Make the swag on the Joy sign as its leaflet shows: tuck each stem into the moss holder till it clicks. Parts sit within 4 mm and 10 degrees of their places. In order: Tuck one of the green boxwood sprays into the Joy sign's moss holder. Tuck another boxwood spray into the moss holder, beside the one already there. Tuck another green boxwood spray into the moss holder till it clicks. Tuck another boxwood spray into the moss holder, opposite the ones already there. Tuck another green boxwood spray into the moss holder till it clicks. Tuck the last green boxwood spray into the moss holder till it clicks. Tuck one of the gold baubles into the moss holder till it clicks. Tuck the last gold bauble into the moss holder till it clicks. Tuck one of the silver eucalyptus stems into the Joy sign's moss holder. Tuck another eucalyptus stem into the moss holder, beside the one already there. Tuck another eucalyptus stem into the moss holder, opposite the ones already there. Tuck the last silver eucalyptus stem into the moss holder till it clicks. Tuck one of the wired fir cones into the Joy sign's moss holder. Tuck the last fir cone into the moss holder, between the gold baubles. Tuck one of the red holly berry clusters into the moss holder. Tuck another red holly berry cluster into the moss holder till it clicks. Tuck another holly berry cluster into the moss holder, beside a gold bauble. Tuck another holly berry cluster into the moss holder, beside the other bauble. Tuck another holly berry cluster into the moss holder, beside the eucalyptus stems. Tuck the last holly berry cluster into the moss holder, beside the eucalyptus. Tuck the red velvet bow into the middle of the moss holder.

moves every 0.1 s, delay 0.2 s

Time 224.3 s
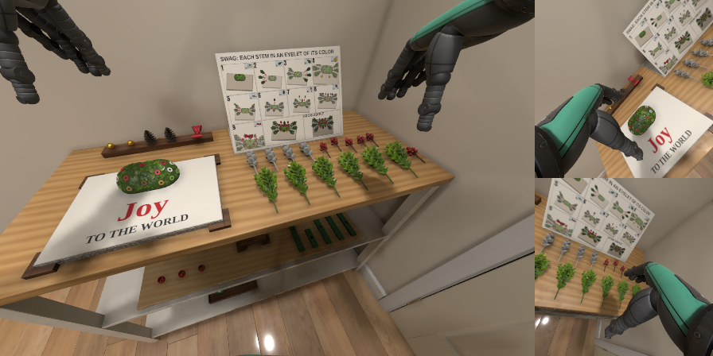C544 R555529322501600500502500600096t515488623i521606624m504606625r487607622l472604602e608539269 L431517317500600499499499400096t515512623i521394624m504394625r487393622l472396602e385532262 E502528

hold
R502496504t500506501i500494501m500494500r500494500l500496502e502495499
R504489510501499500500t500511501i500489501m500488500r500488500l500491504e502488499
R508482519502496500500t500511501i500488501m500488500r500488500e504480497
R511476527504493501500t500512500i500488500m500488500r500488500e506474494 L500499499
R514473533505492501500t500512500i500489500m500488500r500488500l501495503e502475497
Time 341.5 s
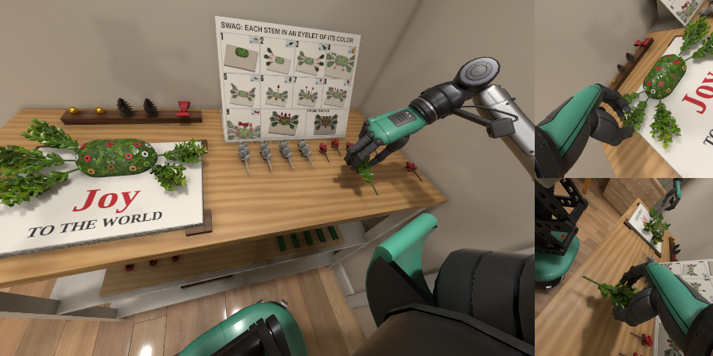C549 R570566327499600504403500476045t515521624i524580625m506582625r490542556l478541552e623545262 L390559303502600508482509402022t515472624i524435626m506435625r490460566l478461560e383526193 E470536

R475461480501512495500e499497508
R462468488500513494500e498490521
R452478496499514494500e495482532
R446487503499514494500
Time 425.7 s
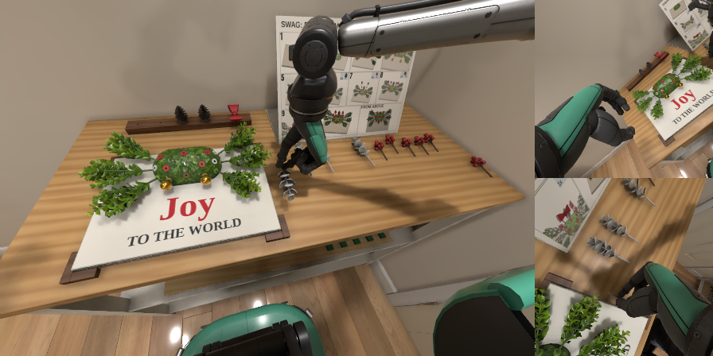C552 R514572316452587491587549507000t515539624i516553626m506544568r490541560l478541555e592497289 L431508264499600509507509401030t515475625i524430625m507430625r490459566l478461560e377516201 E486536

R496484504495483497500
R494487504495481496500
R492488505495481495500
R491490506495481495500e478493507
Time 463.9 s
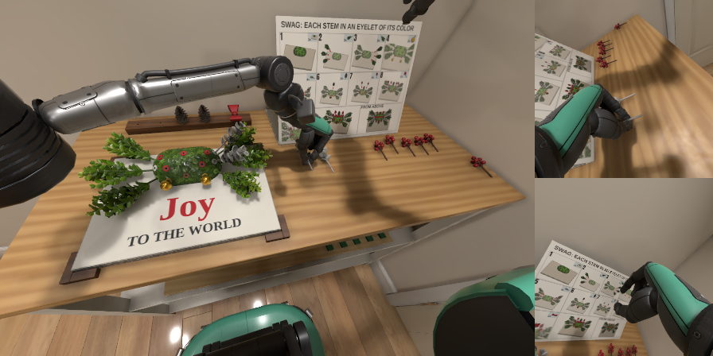C552 R555508345505587550510450586011t515529624i515565625m506544574r490540566l479539559e621516267 L531576329506599486406501466000t515463625i517449625m506457568r490459560l478459555e438529280 E486536

hold
hold
hold
hold
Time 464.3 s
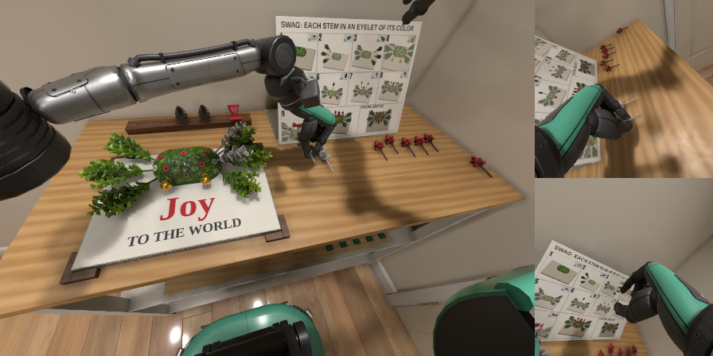C552 R555508345505587550510450586011t515529624i515565625m506544574r490540566l479539559e621516267 L531572329506599485406501466000t515463625i517449625m506457568r490459560l478459555e438528280 E486536

L493493498501499501500
L484486496501496501500
L476481494502491501500
L473480492504486502500e466476489
L473481492505483503500e468470486
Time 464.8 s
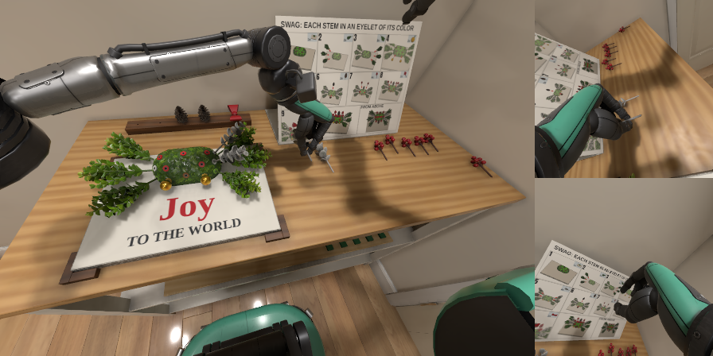C552 R555508345505587550510450586011t515529624i515565625m506544574r490540566l479539559e621516267 L524566328506599488409500457000t515463625i517449625m506457568r490459560l478459555e431524279 E486536

L476482493505482503500e474470485
L477483493504482503500e480471485
L477486493504481504500
L476487494504481505500
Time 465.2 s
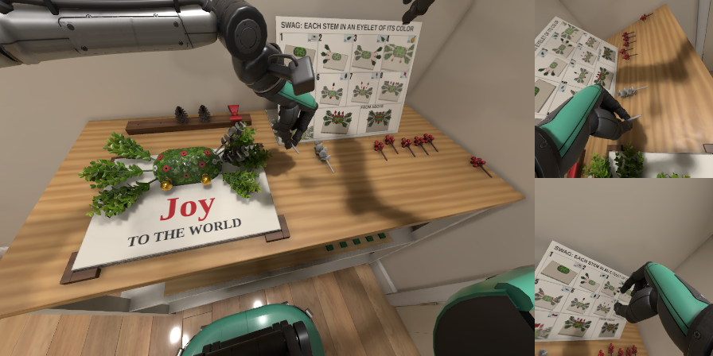C552 R555508345505587550510450586011t515529624i515565625m506544574r490540566l479539559e621516267 L513559325503600496424500435000t515463625i517449625m506457568r490459560l478459555e419512273 E486536

L476487494503481505500
L475489493503481505500
L475490493503482505500
L474492493503482505500
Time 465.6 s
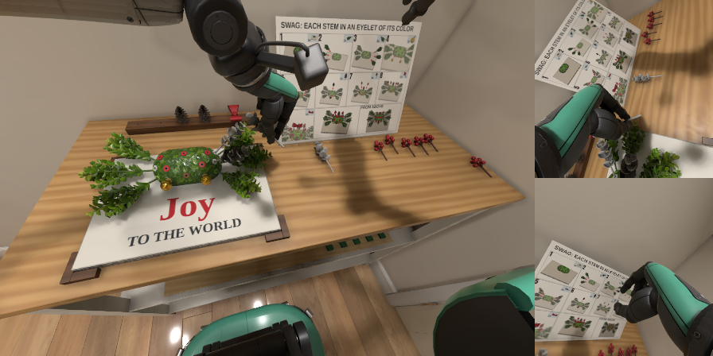C552 R555508345505587550509450586011t515529624i515565625m506544574r490540566l479539559e621516267 L503554322497600501444500417000t515463625i517449625m506457568r490459560l478459555e414502266 E486536

L474493493502481506500e497481487
L474494493502481506500e499482488
L474495494502481506500e499484489
L473497494501481506500
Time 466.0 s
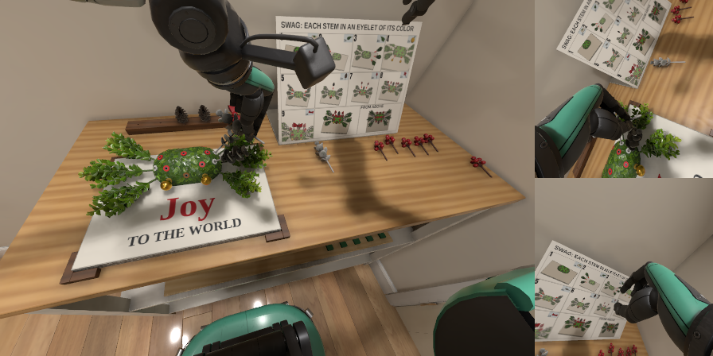C552 R555508345505587550509450586011t515529624i515565625m506544574r490540566l479539559e621516267 L493552320490599503466499406000t515463625i517449625m506457568r490459560l478459555e412495261 E486536

L473498493500481507500
L473499493500481507500
L474500494500482507500
L474501494500482506500e504491495
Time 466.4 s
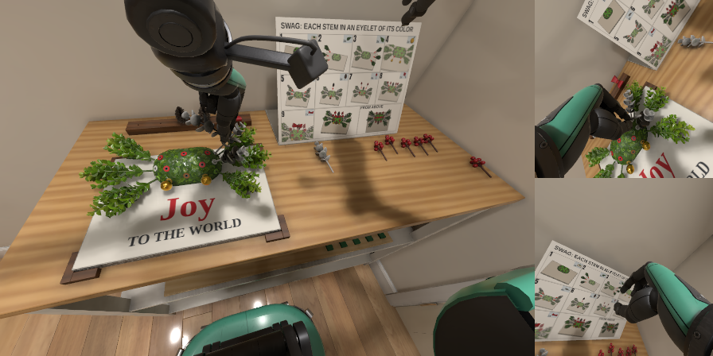C552 R555508345505587550509450586011t515529624i515565625m506544574r490540566l479539559e621516267 L481551317481598500493499400000t515463625i517449625m506457568r490459560l478459555e411491257 E486536

L474502494499481506500
L473503494498481507500
L473504494498481507500
L474505495498481506500
